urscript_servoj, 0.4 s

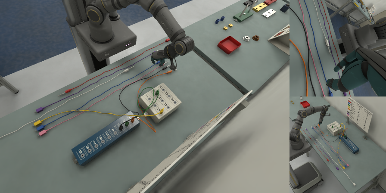R joints -36 50 -37 67 23 107 149, 454 109 128, -5 20 -98, -89 -45 -5, 12, tips 13 22 105, 13 57 106, 5 36 62. Torso joints 578. Base. Camera 804 -329 747, -33 36 -87, 62 78 10
servoj([-0.6312, 0.8736, -0.6542, 1.1666, 0.3998, 1.8752, 2.6063])
rq_move(219)
set_thumb([0.013, 0.022, 0.105])
set_index([0.013, 0.057, 0.106])
set_middle([0.005, 0.036, 0.062])
set_torso([0.578])
set_base([0.000, 0.000, 0.0000])

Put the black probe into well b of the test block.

servoj([-0.5198, 0.9330, -0.5433, 1.2168, 0.6853, 1.8514, 2.6606])
rq_move(218)
set_thumb([0.013, 0.022, 0.104])
set_index([0.012, 0.057, 0.106])
set_base([0.000, 0.000, 0.0001])
